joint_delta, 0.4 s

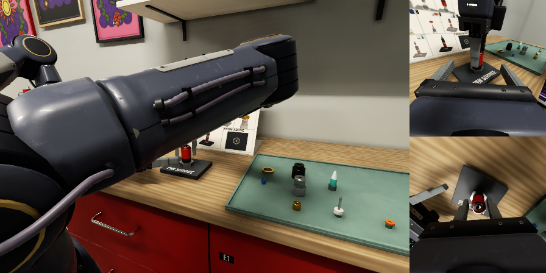R joints 21 70 68 81 -78 89 -156, 541 -97 61, 0 0 -100, 50 -87 0, 42. L joints 3 66 15 120 149 68 -31, 502 -61 64, 73 -68 -9, -68 -73 0, 110. Torso joints 531. Base. Camera 16 -403 288, 87 40 -29, 41 -91 -3

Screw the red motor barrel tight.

R503505505501494503472460 L501503499498498501500500 T501 B500500500
